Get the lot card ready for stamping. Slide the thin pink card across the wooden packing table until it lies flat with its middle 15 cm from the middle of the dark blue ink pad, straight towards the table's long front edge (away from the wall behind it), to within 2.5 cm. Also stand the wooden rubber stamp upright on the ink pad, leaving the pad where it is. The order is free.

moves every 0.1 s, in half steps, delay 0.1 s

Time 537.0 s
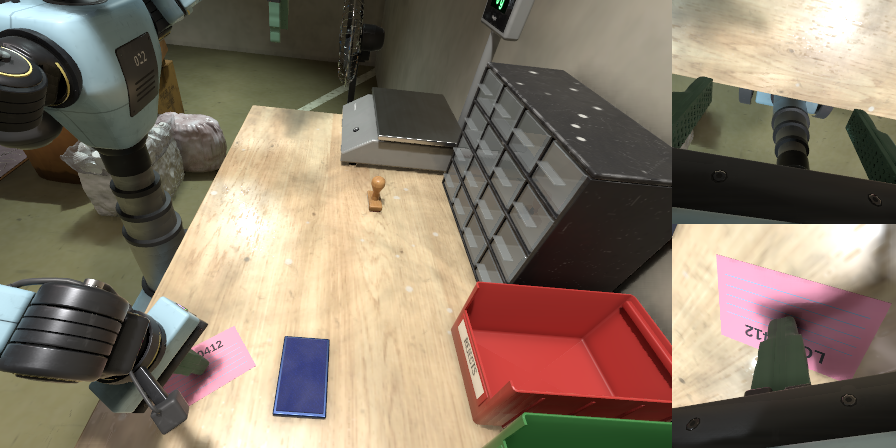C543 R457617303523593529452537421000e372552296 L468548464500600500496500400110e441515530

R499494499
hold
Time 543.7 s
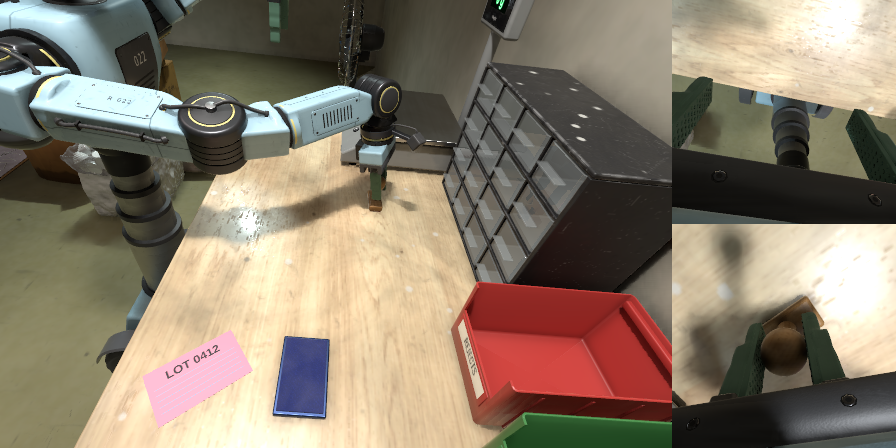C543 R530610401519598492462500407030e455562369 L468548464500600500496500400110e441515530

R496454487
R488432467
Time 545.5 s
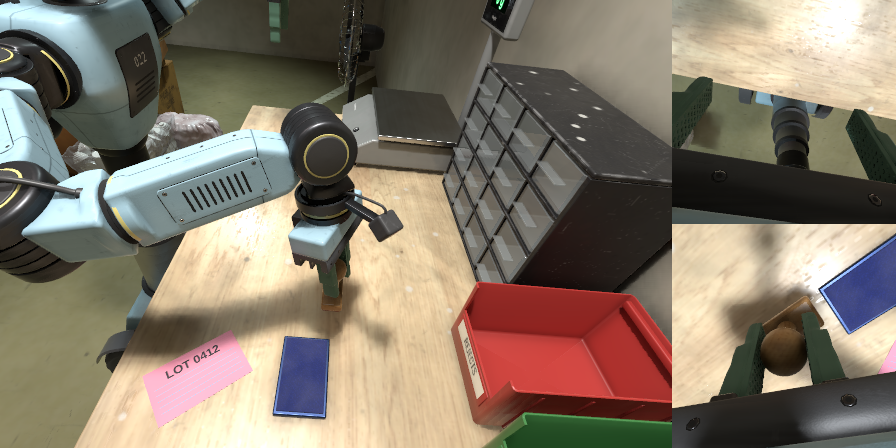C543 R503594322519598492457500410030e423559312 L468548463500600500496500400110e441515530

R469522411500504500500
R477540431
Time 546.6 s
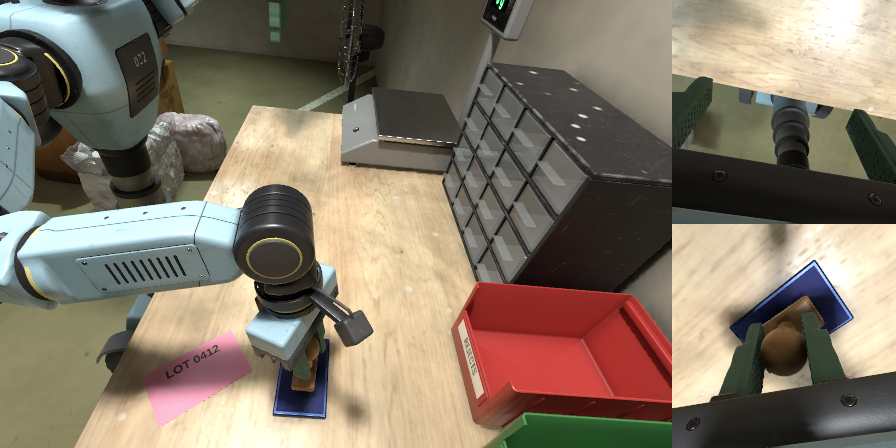C543 R496604301518598491455500411030e412562306 L468548463500600500496500400110e441515530

R500510500
R501510501
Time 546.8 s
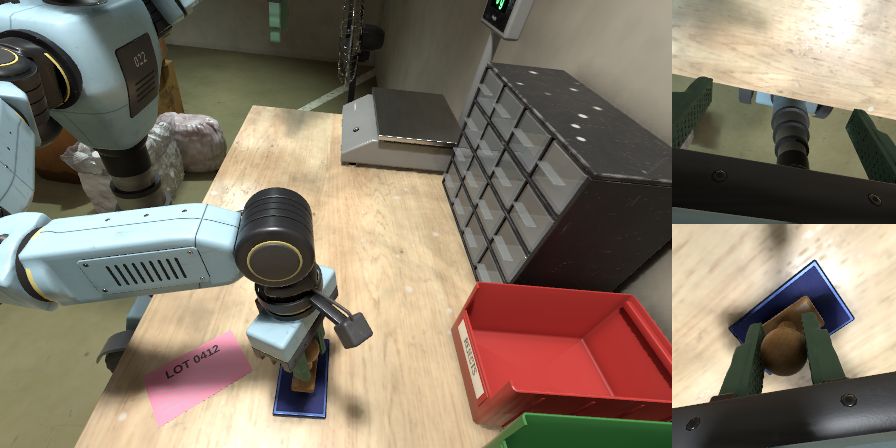C543 R496605301518598491455500411030e412562306 L468548463500600500496500400110e441515530

R500512500
R499512501
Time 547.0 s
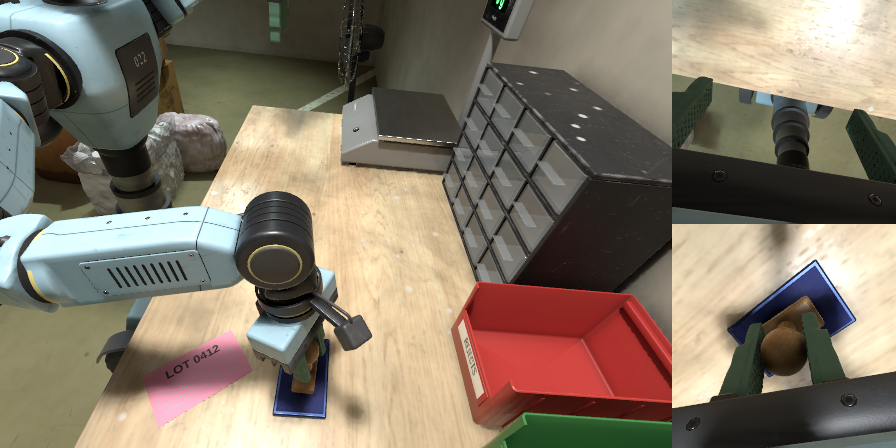C543 R496606301518598491455500411030e412563306 L468548463500600500496500400110e441515530

R500500500
hold
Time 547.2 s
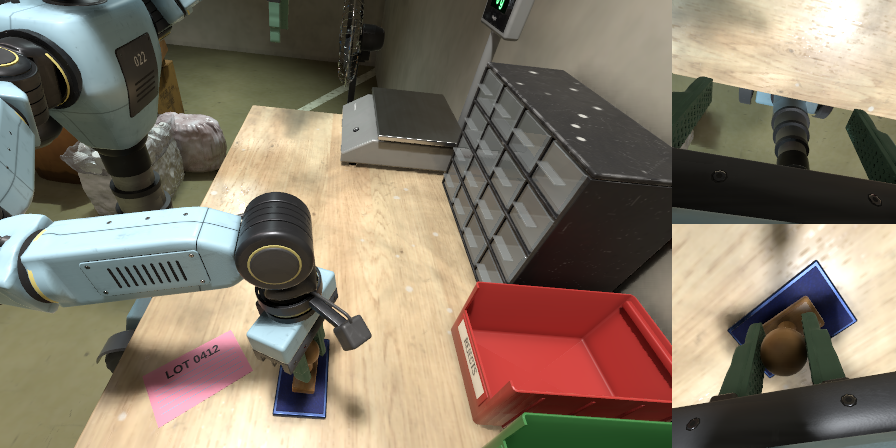C543 R496607301519598491455500411030e412563306 L468548464500600500496500400110e441515530

R500500500
hold
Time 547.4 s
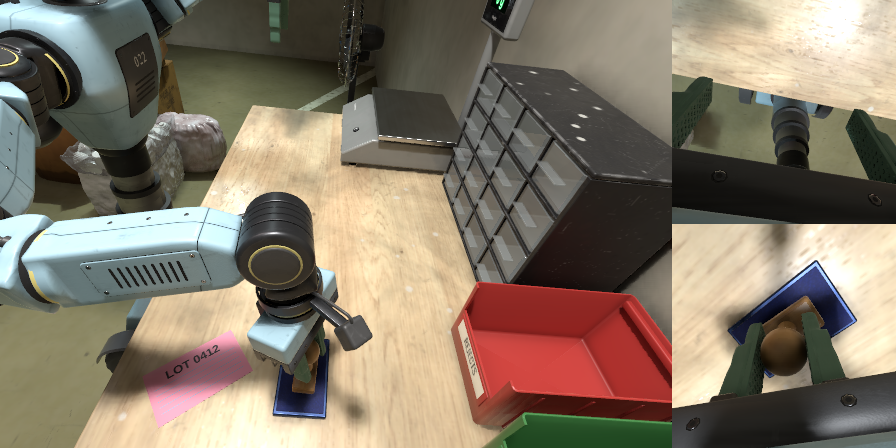C543 R496607301518598491455500411030e412563306 L468548463500600500496500400110e441516530

hold
hold
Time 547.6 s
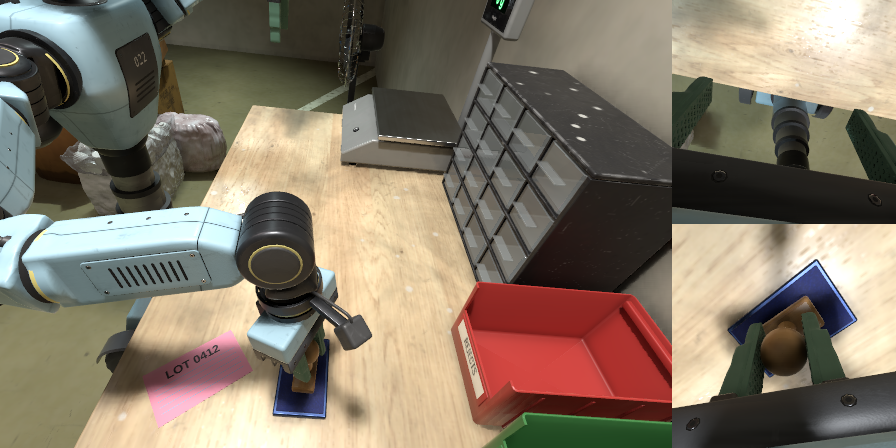C543 R496607301518598491455500411030e412563306 L468548464500600500496500400110e441516530

R500500500500500500536
hold
hold
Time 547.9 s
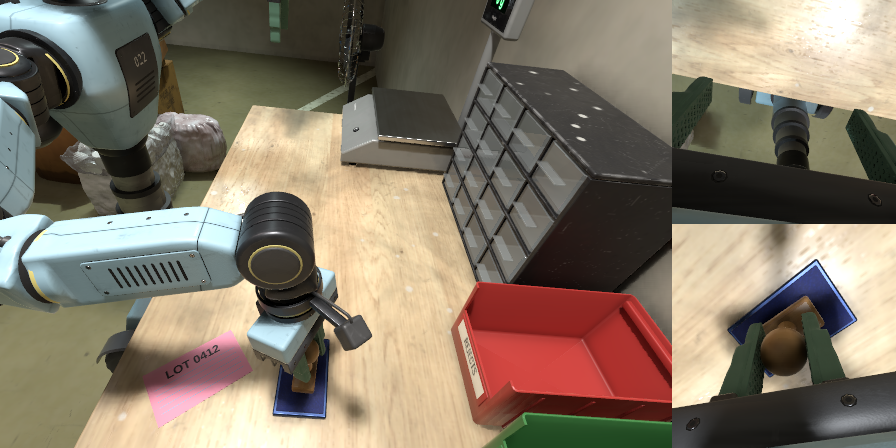C543 R496607301518598491455500411035e412563306 L468548464500600500496500400110e441515530

hold
hold
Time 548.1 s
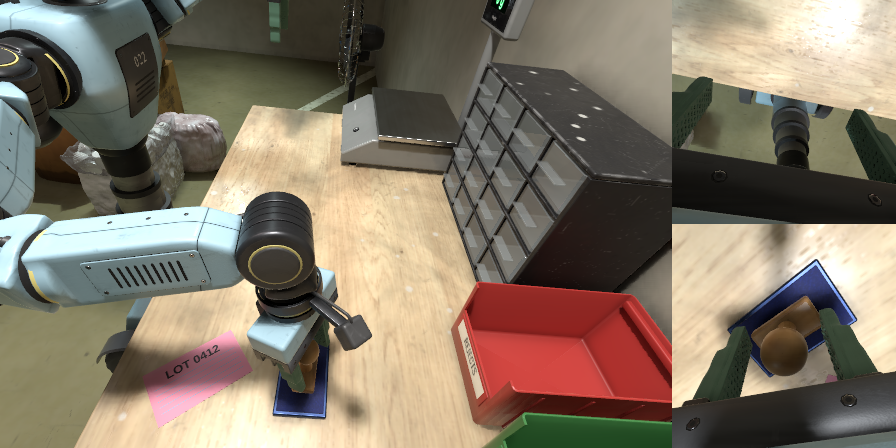C543 R496607301518598491455500411064e412563306 L468548463500600500496500400110e441515530

hold
R500496500
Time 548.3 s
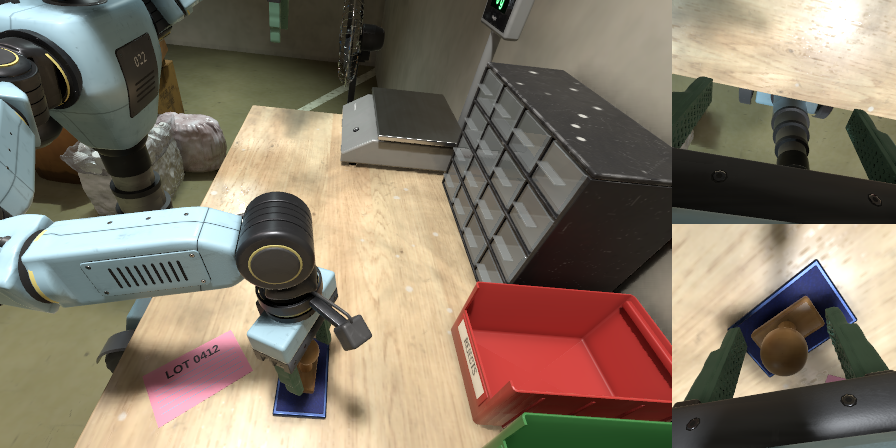C543 R496607301518598491455500411066e412563306 L468548463500600500496500400110e441515530

R500482500
R500462500
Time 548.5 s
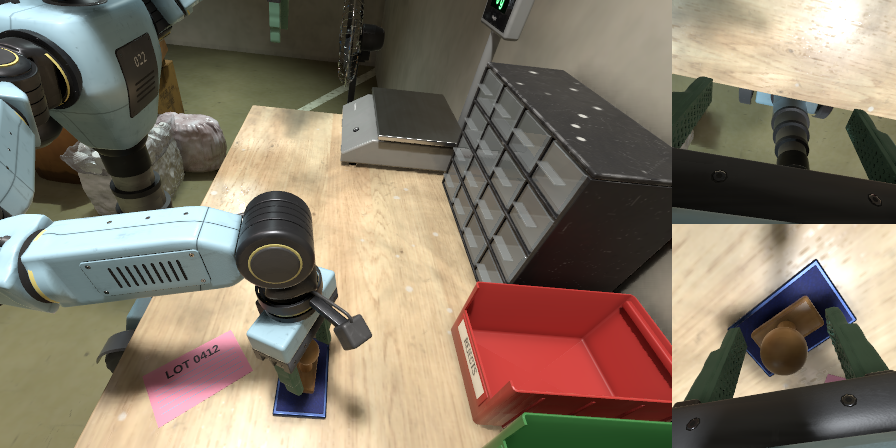C543 R496606301518598491455500411066e412563306 L468548463500600500496500400110e441515530

R499436499
R493418498
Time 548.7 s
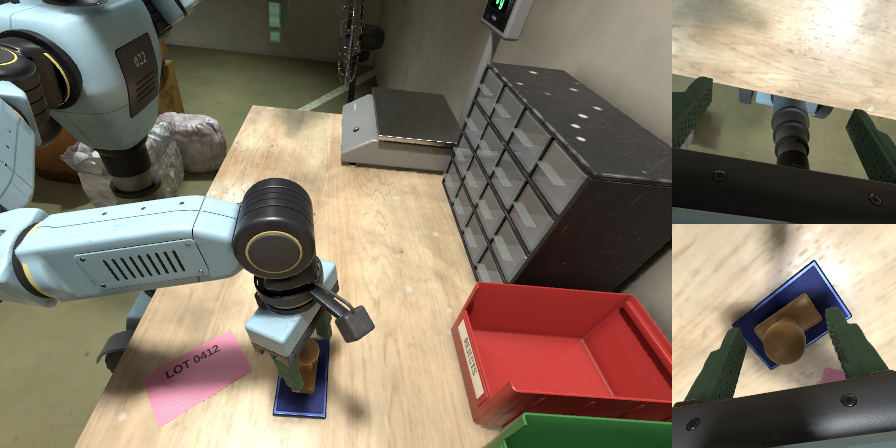C543 R496601301518598491455500411066e413561306 L468548463500600500496500400110e441515530

R483410494
R473416489
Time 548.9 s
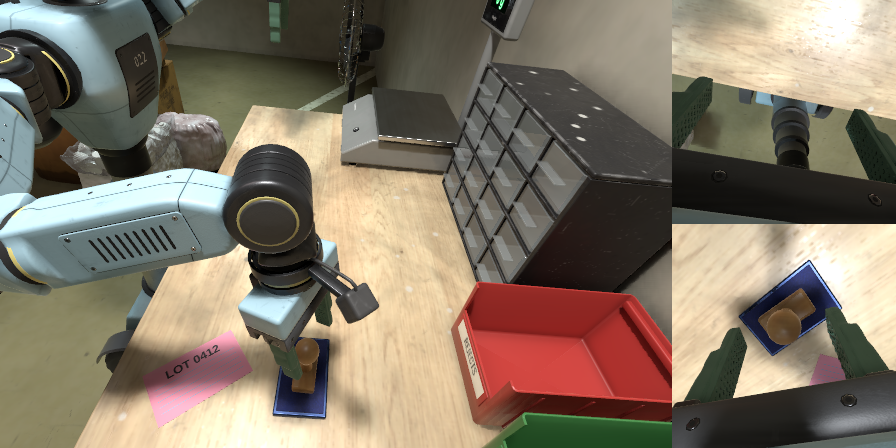C543 R495591301518598491455500411066e413559306 L468548463500600500496500400110e441515530

R465432486
R466450488
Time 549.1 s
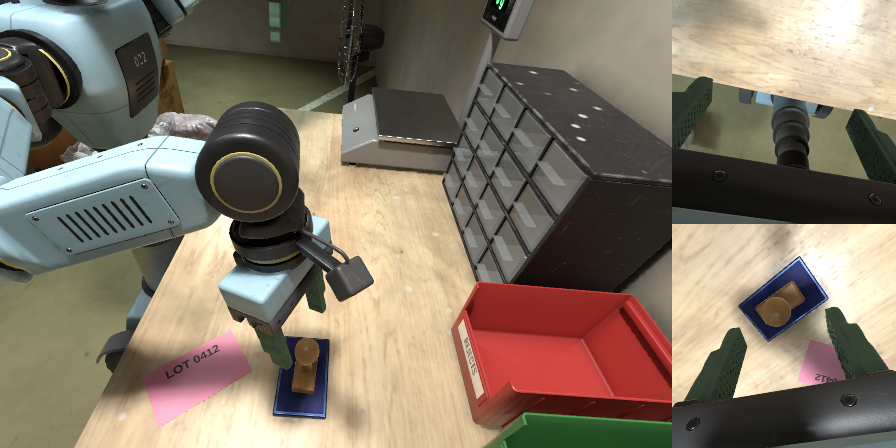C543 R492583299518598491455500411066e412556305 L468548464500600500496500400110e441515530

R476468489
R487484495
